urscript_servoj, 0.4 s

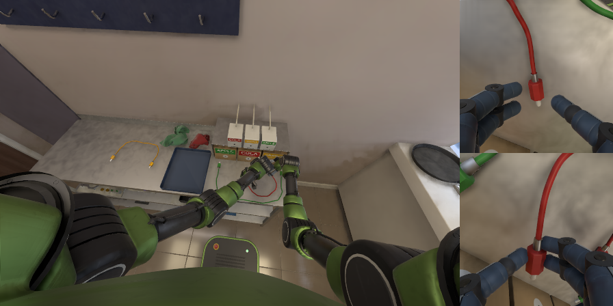R joints 3 12 74 3 -53 -147, 589 -193 51, -2 40 -92, -86 46 22, 12, tips 0 -16 144, 12 13 146, -12 13 147. L joints -39 26 54 -24 -110 -26, 504 -50 60, 16 1 -99, -39 92 -6, 32, tips 0 25 145, 12 -24 147, -12 -24 147. Torso joints 816. Base. Camera 105 7 950, 55 7 -83, 12 -99 0
servoj([0.0602, 0.2017, 1.2883, 0.0466, -0.9217, -2.5643]) # right
rq_move(230) # right
set_thumb([0.000, -0.016, 0.144]) # right
set_index([0.012, 0.013, 0.146]) # right
set_middle([-0.012, 0.013, 0.147]) # right
servoj([-0.6837, 0.4616, 0.9440, -0.4180, -1.9123, -0.4618]) # left
rq_move(191) # left
set_thumb([0.000, 0.025, 0.145]) # left
set_index([0.012, -0.024, 0.147]) # left
set_middle([-0.012, -0.024, 0.147]) # left
set_torso([0.816])
set_base([0.000, 0.000, 0.0000])

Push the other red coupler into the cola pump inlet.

rq_move(255) # right
set_thumb([0.000, 0.003, 0.136]) # right
set_index([0.012, -0.003, 0.140]) # right
set_middle([-0.012, -0.004, 0.139]) # right
servoj([-0.6788, 0.5249, 0.7475, -0.4008, -1.7929, -0.4038]) # left
rq_move(190) # left
set_base([0.000, 0.000, -0.0001])
